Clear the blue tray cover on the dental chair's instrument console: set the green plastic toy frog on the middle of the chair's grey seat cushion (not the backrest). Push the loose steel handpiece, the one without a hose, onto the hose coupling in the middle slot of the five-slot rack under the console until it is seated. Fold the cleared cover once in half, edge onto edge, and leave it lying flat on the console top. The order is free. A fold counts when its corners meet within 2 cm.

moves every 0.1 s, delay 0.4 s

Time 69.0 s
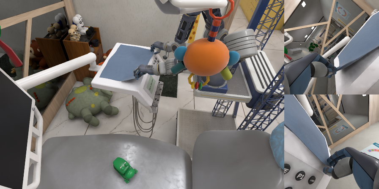C547 R520680529469587538429452552016t512526604i518554606m503553605r489553602e577574500 L495667448453587512585549479000t508459604i515459605m502448605r490459602e589587398

hold
Ri500496499
Ri500496499
Ri500495499
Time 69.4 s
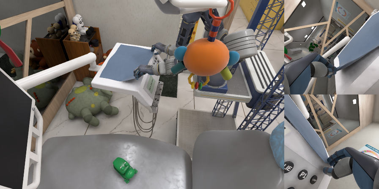C547 R521681529459579545435440547017t512526604i518556606m503554605r489553602e573579494 L495667448453587512585549479000t508459604i515459605m502448605r490459602e589587398

hold
R501500501t500504500i500498499m500495500r500495500
R500498502i500499500
R500496502t500504500m500495500r500495500
R499495502t500504500i500501500m500495500r500495500
R499496502t500504500m500495500r500495500
R499496502t500504500m500495500r500495500
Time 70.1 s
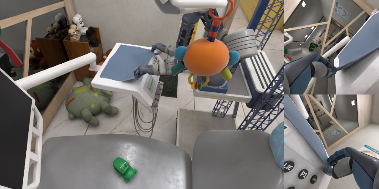C547 R521681529458579545436439547014t512527604i518554605m503551605r489551602e573580493 L495667448453587512585549479000t508459604i515459605m502448605r490459602e589587398

R500496502t500504500m500495500r500495500
Rt500504500m500495500r500495500
R501498501t500504500m500494500r500495500
Rt500505500
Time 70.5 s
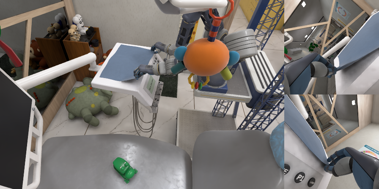C547 R521680529459579545435440547006t513532604i518555605m503545605r489545602e574579494 L495667448453587512585549479000t508459604i515459605m502448605r490459602e589587398

R501498500t500505500
R498491501498500498500t500505499r500502500
R495483502496500495500t500508497i500496499m501496498
R488476505492499492500t501515494i499491498m501495497r501500500
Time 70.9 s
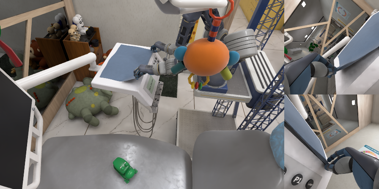C547 R520679530459579545436440547000t513535605i518555605m503540606r489539602e574578495 L495667448453587512585549479000t508459604i515459605m502448605r490459602e589587398

R484474506489497492500t501517492i499489497m501494496
R489481505492498495500t500514494r500499500
hold
hold
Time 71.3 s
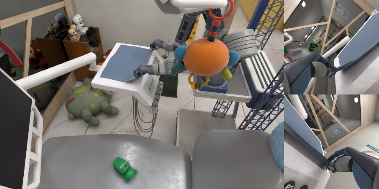C547 R519674530463583542432445549000t514541604i518553605m503538606r489540602e578574499 L495667448453587512585549479000t508459604i515459605m502448605r490459602e589587398

R501500500
hold
hold
hold
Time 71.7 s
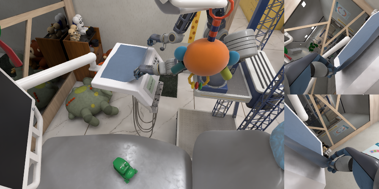C547 R514668531468589533428454552000t513544603i517553605m503534603r489539602e587566509 L495667448453587512585549479000t508459604i515459605m502448605r490459602e589587398

R494492503496498498500 L492493503499500496500
R487485505492497496500 L482487505498500493500
R484482507491497496500 L478484507497500492500
R483482507492497496500 L478484507497500491500
R477480509493496494500 L474481508497500490500
R470479510493496492500 L468478509497500488500
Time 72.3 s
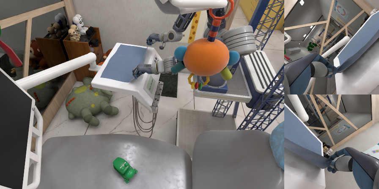C547 R512666532469591529426458553000t513544603i517553605m504534603r489539602e588566511 L492666449456589511586545478000t508459604i515459605m502448605r490459602e588585400

R464481512495494493500i500491497 L464479512497500489500
R460487512497491495500 L460485513498499493500
R459499513498490496500 L458498513499499495500
R458514513498490496500 L458513513499500496500
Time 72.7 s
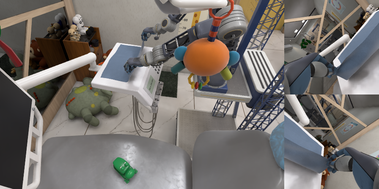C547 R503659535476596517420471553000t513544603i517553605m504534603r489539602e592563517 L481659452470595507592531476000t508459604i515459605m502448605r490459602e581575416

R465521511498491497500 L465520511498500497500
R476519507499493499500e471517498 L476519507
R483516505500495500500e477517485 L484516505500500500500
R485516504500496500500e477522469 L486516503
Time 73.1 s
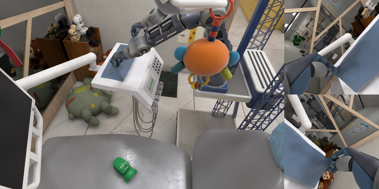C547 R487655539482598510413479545000t513545603i518553605m504534603r489539602e584566519 L466655456480598505595521477000t508459604i515459605m502448605r490459602e568572436

R485515504500496500500e477525465 L485516504
R484516504500494500500e476527473 L483518505
R482519505500492501500e474527485 L481522505
R484519505501493501500 L483521505
